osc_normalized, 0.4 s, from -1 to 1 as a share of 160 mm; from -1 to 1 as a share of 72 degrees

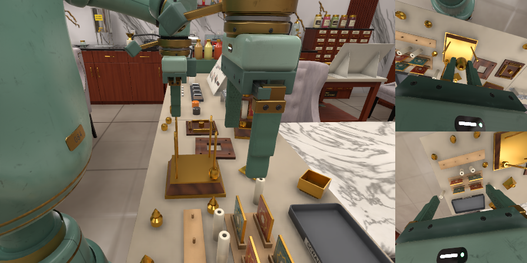R 400 -99 257, 0 0 -100, 0 100 0, 110. L 310 145 206, 0 0 -100, 0 100 0, 25. Base. Camera 325 -337 386, 7 89 -44, 100 -7 2

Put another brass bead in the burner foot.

[0.000, 0.000, 0.000, 0.000, 0.000, 0.000, -1.00, 0.003, -0.256, -0.056, 0.000, 0.000, 0.000, 0.65, 0.000, 0.000, 0.000]
